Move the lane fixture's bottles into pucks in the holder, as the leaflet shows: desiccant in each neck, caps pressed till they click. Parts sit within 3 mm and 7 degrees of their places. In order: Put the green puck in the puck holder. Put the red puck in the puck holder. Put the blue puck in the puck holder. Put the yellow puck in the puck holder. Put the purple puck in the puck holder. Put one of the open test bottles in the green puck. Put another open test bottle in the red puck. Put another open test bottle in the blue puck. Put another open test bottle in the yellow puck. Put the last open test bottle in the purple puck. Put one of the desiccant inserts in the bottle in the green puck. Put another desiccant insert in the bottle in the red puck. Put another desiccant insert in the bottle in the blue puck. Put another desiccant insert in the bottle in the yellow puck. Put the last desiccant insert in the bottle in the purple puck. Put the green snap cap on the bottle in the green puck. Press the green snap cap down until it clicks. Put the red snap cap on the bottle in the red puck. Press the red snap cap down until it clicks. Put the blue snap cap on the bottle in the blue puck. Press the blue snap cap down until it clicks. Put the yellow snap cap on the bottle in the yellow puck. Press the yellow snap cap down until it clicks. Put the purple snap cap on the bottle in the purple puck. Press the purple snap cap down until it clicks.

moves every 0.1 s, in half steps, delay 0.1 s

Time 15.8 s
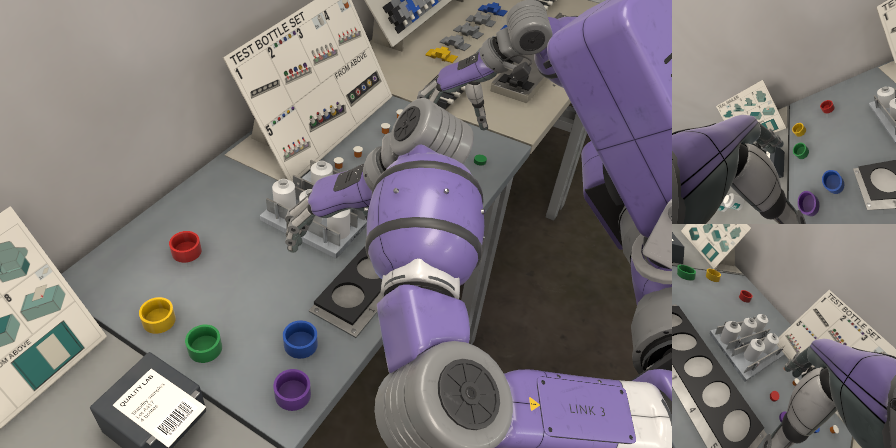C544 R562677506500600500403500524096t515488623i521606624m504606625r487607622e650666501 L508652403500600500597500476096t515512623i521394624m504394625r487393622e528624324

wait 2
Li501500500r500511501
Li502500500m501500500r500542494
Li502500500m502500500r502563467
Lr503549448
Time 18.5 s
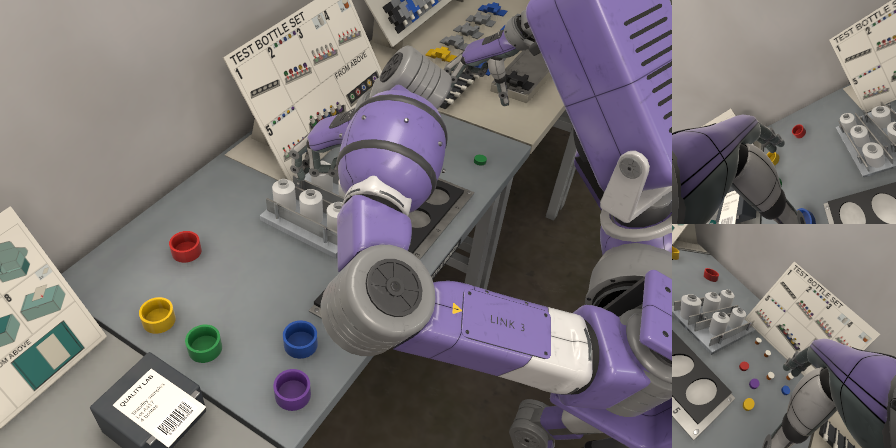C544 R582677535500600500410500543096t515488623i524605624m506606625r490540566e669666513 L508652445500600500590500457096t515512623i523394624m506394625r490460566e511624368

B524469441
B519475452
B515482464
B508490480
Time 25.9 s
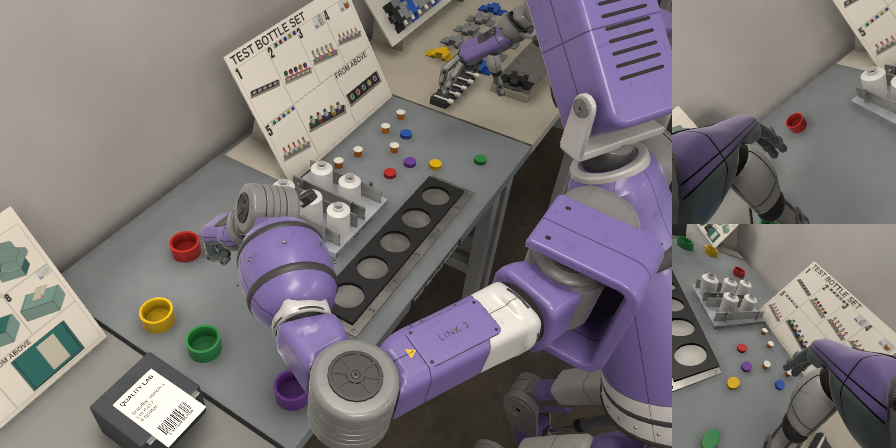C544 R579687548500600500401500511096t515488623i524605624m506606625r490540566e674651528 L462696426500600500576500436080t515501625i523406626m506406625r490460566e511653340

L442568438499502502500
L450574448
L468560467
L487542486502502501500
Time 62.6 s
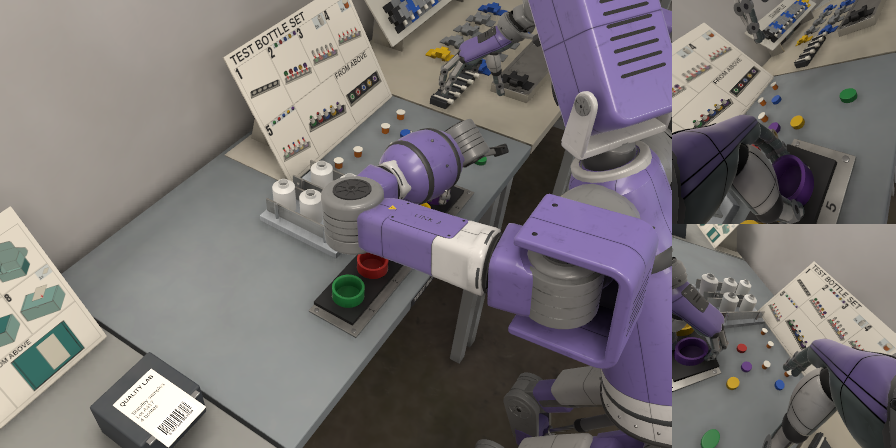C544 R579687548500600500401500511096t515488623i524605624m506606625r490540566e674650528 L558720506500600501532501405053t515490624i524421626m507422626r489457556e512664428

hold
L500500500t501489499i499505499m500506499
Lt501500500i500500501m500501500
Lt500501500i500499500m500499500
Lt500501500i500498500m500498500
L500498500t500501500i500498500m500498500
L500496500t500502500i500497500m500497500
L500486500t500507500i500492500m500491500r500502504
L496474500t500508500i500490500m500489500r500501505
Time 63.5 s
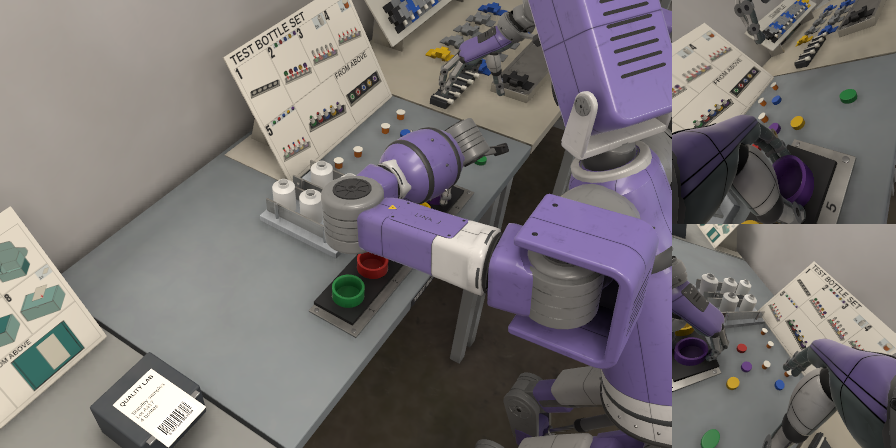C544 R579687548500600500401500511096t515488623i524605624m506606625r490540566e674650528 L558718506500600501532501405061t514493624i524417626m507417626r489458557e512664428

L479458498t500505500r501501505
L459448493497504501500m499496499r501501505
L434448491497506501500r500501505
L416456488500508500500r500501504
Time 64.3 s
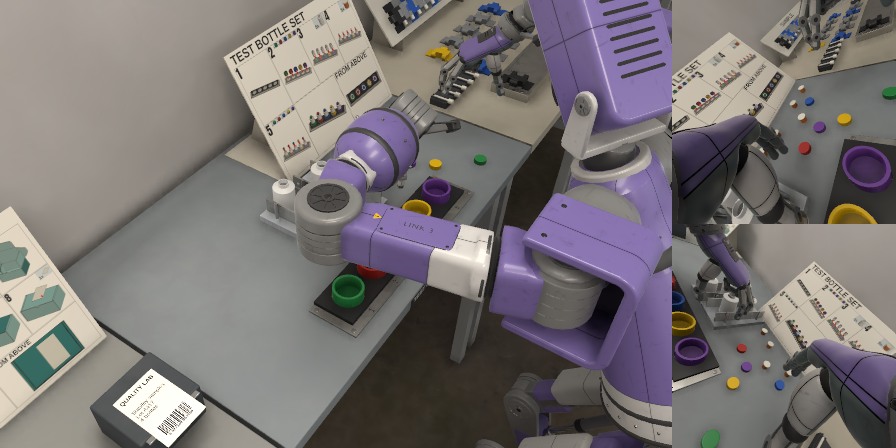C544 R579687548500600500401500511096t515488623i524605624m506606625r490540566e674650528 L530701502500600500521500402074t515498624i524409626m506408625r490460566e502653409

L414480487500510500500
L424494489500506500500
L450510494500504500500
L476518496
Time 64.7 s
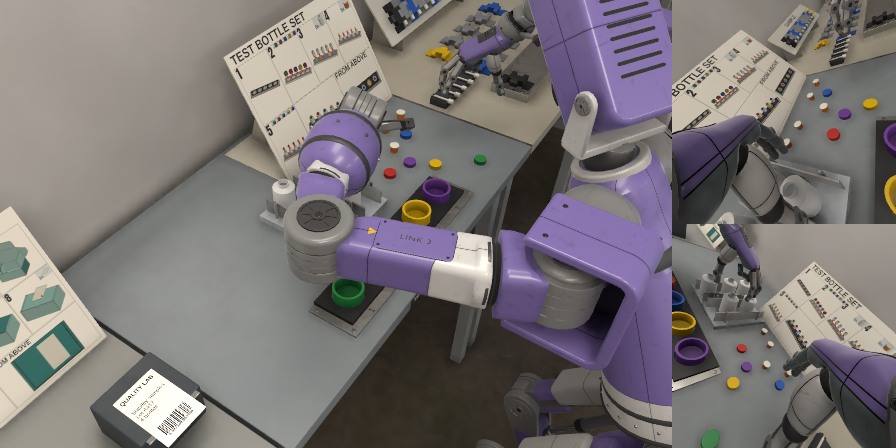C544 R579687548500600500401500511096t515488623i524605624m506606625r490540566e674650528 L514699499500600500516500401074t515498624i524409626m506408625r490460566e500652402

L490514498
hold
hold
hold
L502524501t500494500i500503499m500506500
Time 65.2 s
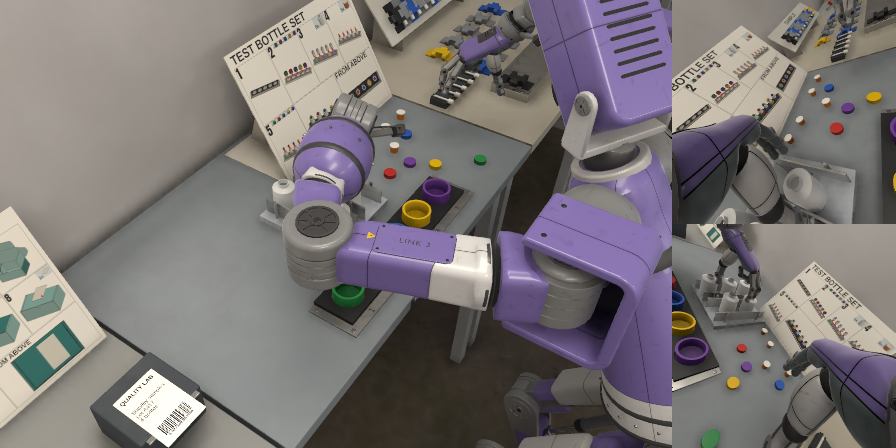C544 R579687548500600500401500511096t515488623i524605624m506606625r490540566e674650528 L513701499500600500516500401074t515498624i524409626m506408625r490460566e500653402

L502548501498500499500t500488500i500509499m500511500
L500546500t500488500i500511500m500512500
L500532500t500489500i500513500m500512500
L502514501t500490500i500512500m500512500
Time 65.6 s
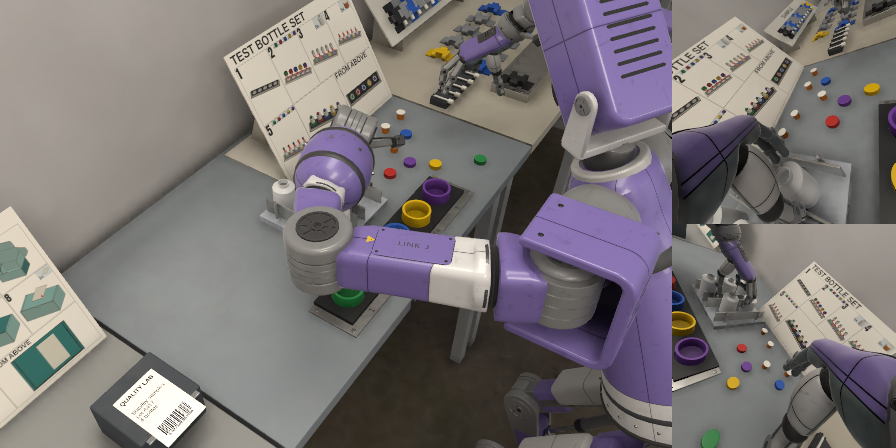C544 R579687548500600500401500511096t515488623i524605624m506606625r490540566e674650528 L513709499500600499516499401051t515486624i524419625m506420625r490460566e500658402

Lt500491500i500511500m500510500
L500500500t499500500i500502500m500501500
L500498500t500494499i499502499m500501499r500500499
L498490499t501486497i499505499m500504498r500500497
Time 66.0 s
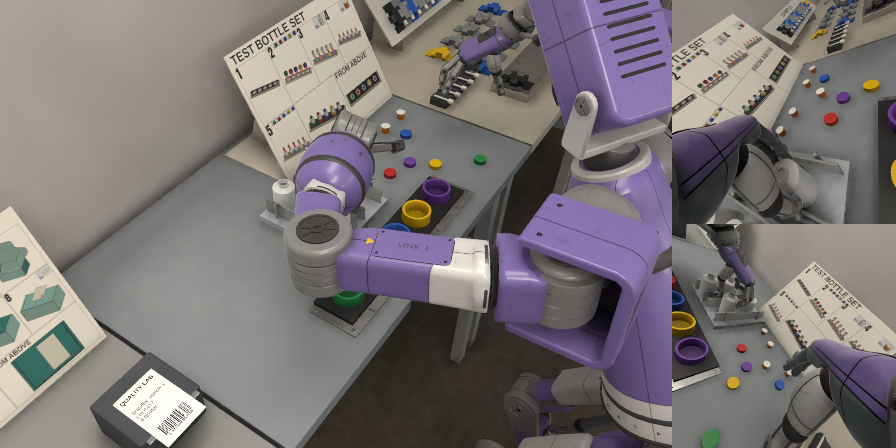C544 R579687548500600500401500511096t515488623i524605624m506606625r490540566e674650528 L513710499500600499516499401040t515482625i524427626m506428625r490460566e500658402

L500474500t502480495i499508498m500508497
L501448498t502482496i499509498r500500497
L500424496t502481496i499512498m500511497r500500497
L498412480
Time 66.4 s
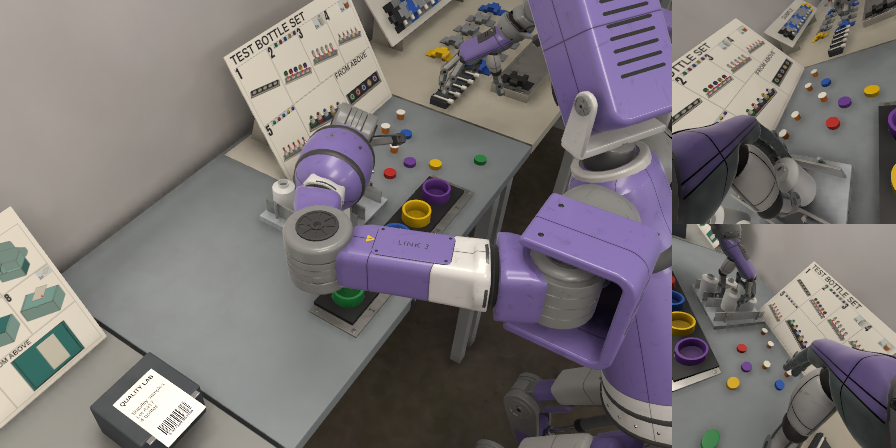C544 R579687548500600500401500511096t515488623i524605624m506606625r490540566e674650528 L513702499500600499516499401036t515479624i524427625m506428625r490460562e500653402

L498412458r500500497e493452460
L498438429e492462438
L496464407r500499497
L495488395
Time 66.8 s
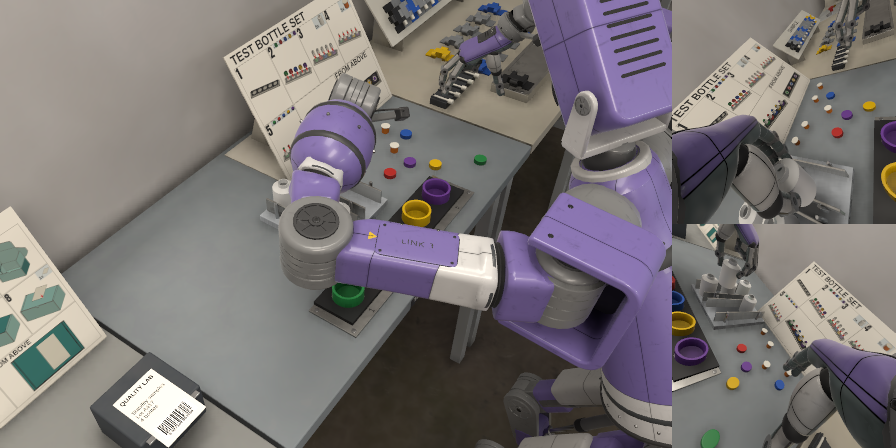C544 R579687548500600500401500511096t515488623i524605624m506606625r490540566e674650528 L513686488500600500516500401035t515479624i524429625m506429625r490460559e498646388

L495506394500502500500
L496520392r500499499
L496526392
L496532392
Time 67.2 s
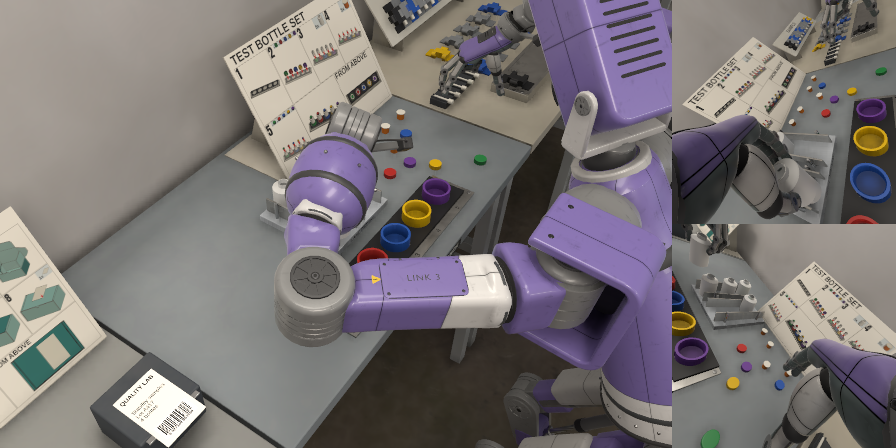C544 R579687548500600500401500511096t515488623i524605624m506606625r490540566e674650528 L512688465499600500515500401035t515479624i524429625m506429625r490458557e500649365

L497536396r500499499
L496544407
L496552418
L499548447
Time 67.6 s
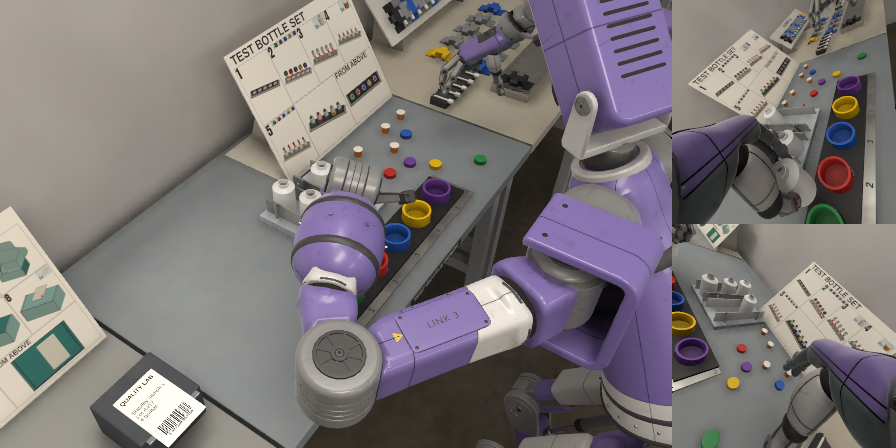C544 R579687548500600500401500511096t515488623i524605624m506606625r490540566e674650528 L511696444499600500515500401035t515479624i524429625m506429625r490457556e509653343

L500538474498500499500
L501520494
hold
hold
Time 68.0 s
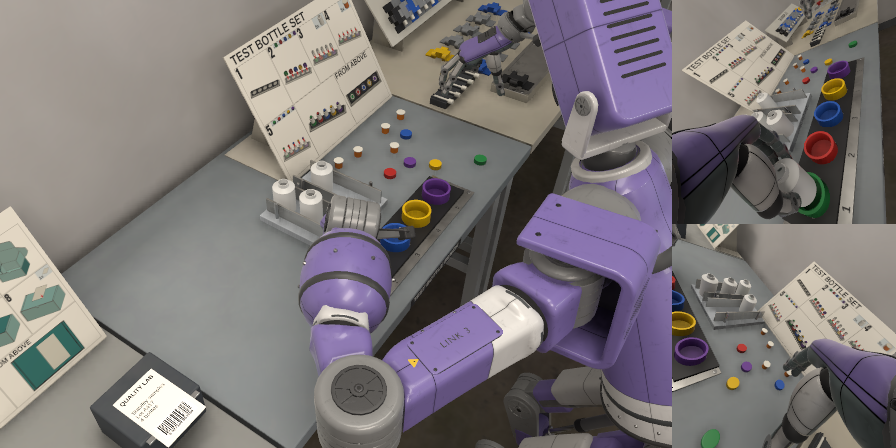C544 R579687548500600500401500511096t515488623i524605624m506606625r490540566e674650528 L511703439500600499515499401035t515479624i524429625m506429625r490457556e511654340

hold
L500506500
L500516500
L500530500e499500502
L500538500
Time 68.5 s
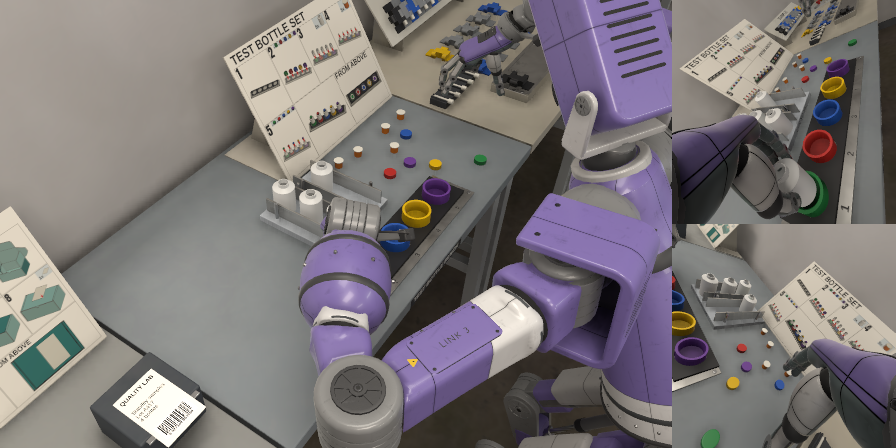C544 R579687548500600500401500511096t515488623i524605624m506606625r490540566e674650528 L511705439500600499515499401035t515479624i524429625m506429625r490457556e511655340

L500532500
L500522500
L499510502
L500504500
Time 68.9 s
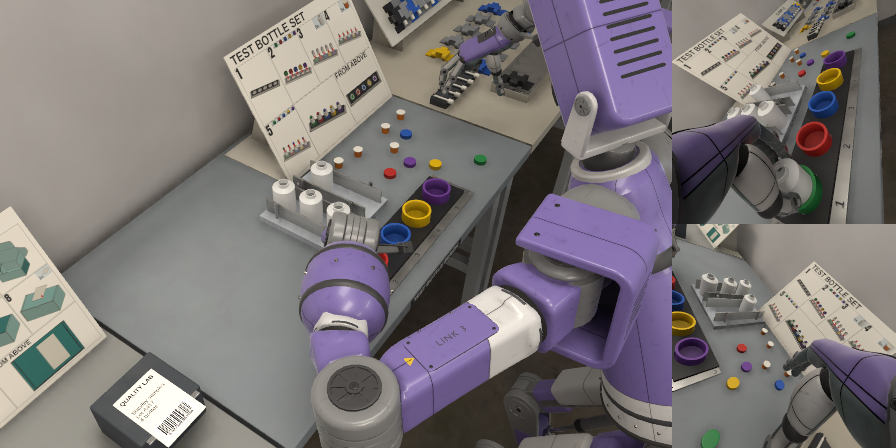C544 R579687548500600500401500511096t515488623i524605624m506606625r490540566e674650528 L511711439500600499515499401035t515479624i524429625m506429625r490457556e511656341

hold
hold
L500498500t502485497i499508498m499507498
Lt501495499i500503499m500502499
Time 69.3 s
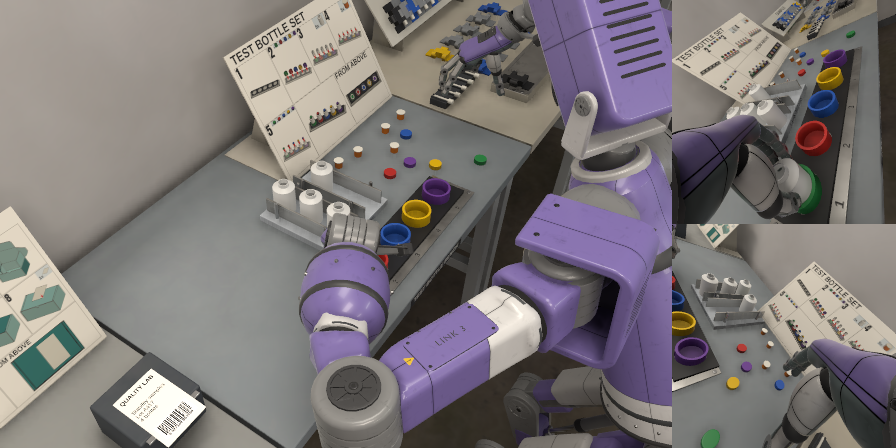C544 R579687548500600500401500511096t515488623i524605624m506606625r490540566e674650528 L511711439500600499515499401035t515479624i524429625m506429625r490457556e511656341

Lt500501500i500499500m500499500
Li500499500
Lt500501500i500498500m500498500
L500496500t500501500i500498500m500498500
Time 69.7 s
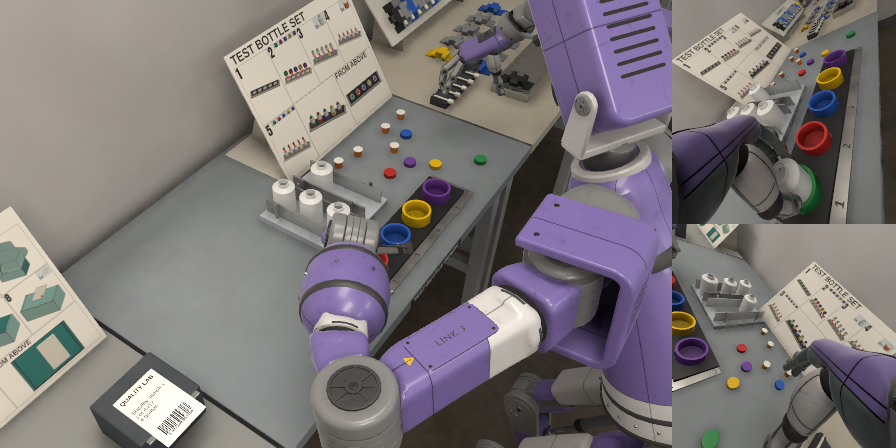C544 R579687548500600500401500511096t515488623i524605624m506606625r490540566e674650528 L511711439500600499515499401040t515482624i524427625m506427625r490457556e511656341

L500484500t500505500i500494500m500494500r500501502
L499468502t500510500i499489500m500489500r500501505
L499446517t500513500i499486500m500486500r500501505
L498434536t500509500r500501506
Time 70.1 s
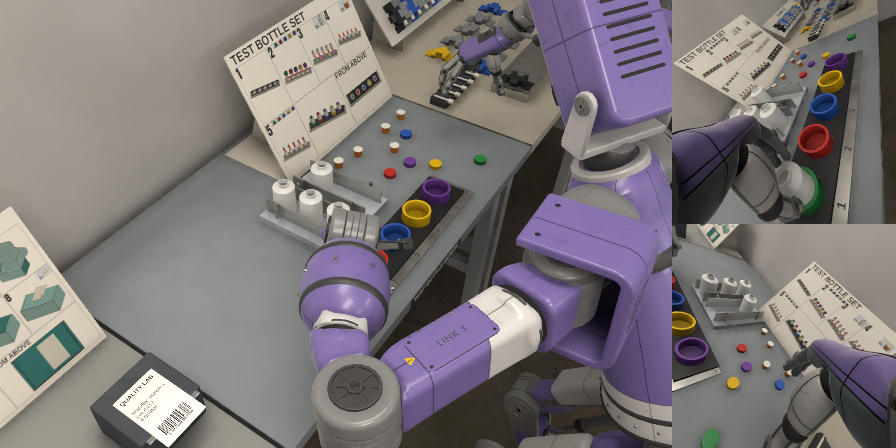C544 R579687548500600500401500511096t515488623i524605624m506606625r490540566e674650528 L511706439500600499515499401056t515489624i524418626m506418625r490458559e510654342

L493442567i500496500r500501505
L491462592r500501504
L489482606
L488496608e466494610
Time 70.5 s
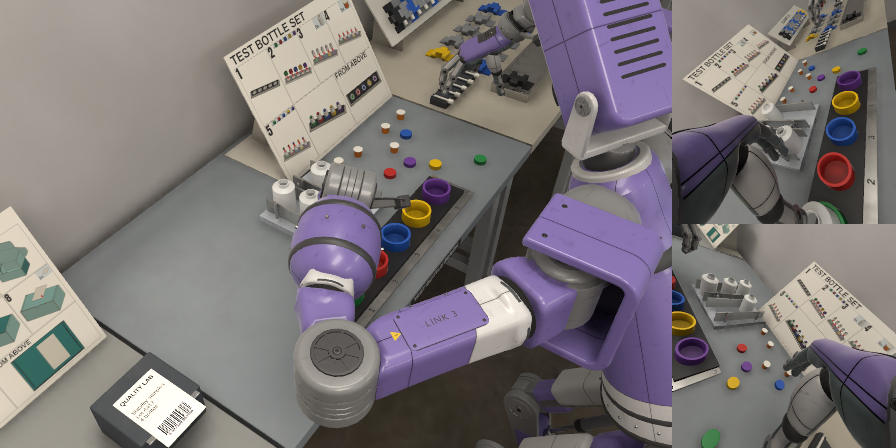C544 R579687548500600501401500511096t515488623i524605624m506606625r490540566e674650528 L509695455500600499515499401070t515496624i524411626m506411625r490460565e502652360

L490510605e476498601
L490518594e486504590
L494526565
L495526533502500501500
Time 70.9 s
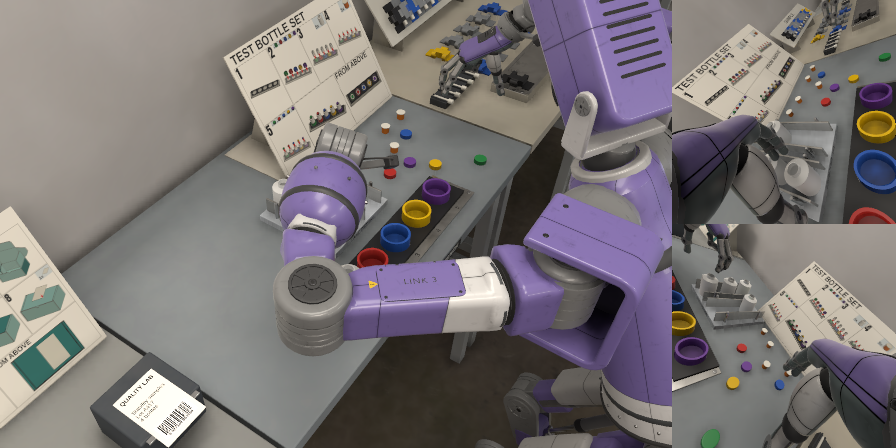C544 R579687548500600501401500511096t515488623i524605624m506606625r490540566e674651528 L507698476500600499515499401070t515496624i524411626m506411625r490460565e498652379

L498518510
hold
hold
hold
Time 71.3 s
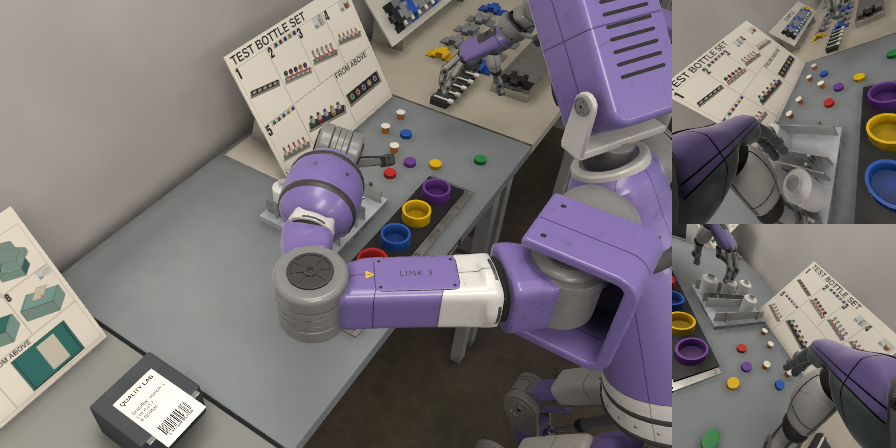C544 R579687548500600500401500511096t515488623i524605624m506606625r490540566e674651528 L507701478500600499515499401070t515496624i524411626m506411625r490460565e498653380

hold
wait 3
L500526500t500494500i500505500m500506500
L500548500t500488500i500510500m500511500
L500546500t500488500i500511500m500512500
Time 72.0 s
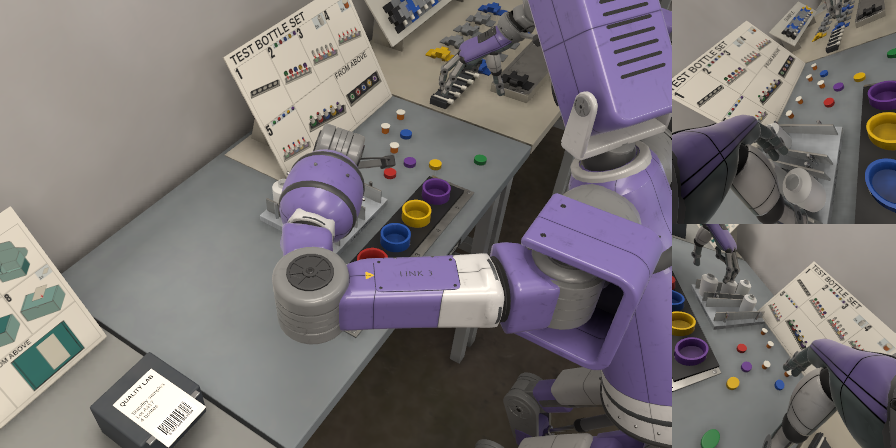C544 R579687548500600500401500511096t515488623i524605624m506606625r490540566e674651528 L507704478500600499515499401063t515493624i524414626m506414625r490460565e498656380

L500530500t500489500i500511500m500512500
L500514500t500490500i500512500m500511500
Lt500491500i500506500m500505500
Lt500499500i500502500m500500499
